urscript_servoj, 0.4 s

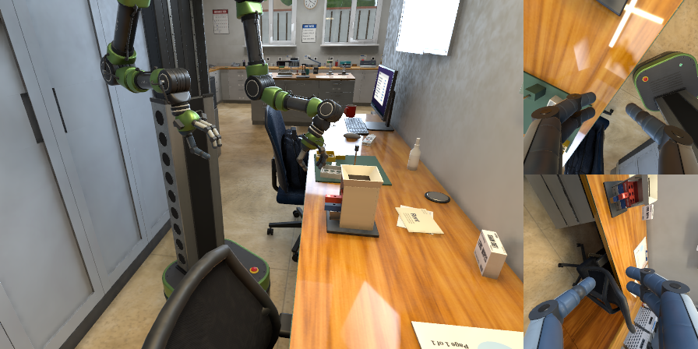R joints -3 -46 140 0 -85 -11, 301 -193 293, 74 16 -66, 63 18 75, 42, tips 0 -30 145, 12 29 147, -12 29 147. L joints 2 2 85 23 -111 62, 416 221 135, -6 20 -98, -55 -83 -13, 41, tips 0 30 145, 12 -29 146, -12 -29 146. Torso joints 823. Base. Camera 1010 -728 600, -62 67 -41, 74 67 -1
servoj([-0.0445, -0.8029, 2.4409, 0.0000, -1.4799, -0.1991]) # right
rq_move(170) # right
set_thumb([0.000, -0.030, 0.145]) # right
set_index([0.012, 0.029, 0.147]) # right
set_middle([-0.012, 0.029, 0.147]) # right
servoj([0.0368, 0.0314, 1.4773, 0.3989, -1.9424, 1.0803]) # left
rq_move(172) # left
set_thumb([0.000, 0.030, 0.145]) # left
set_index([0.012, -0.029, 0.146]) # left
set_middle([-0.012, -0.029, 0.146]) # left
set_torso([0.823])
set_base([0.000, 0.000, 0.0000])

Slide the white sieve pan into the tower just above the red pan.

rq_move(169) # right
set_thumb([0.000, -0.030, 0.146]) # right
servoj([0.2883, -0.0267, 1.5350, 0.5309, -1.8050, 1.4254]) # left
rq_move(171) # left
set_index([0.012, -0.028, 0.146]) # left
set_base([0.000, 0.000, 0.0001])
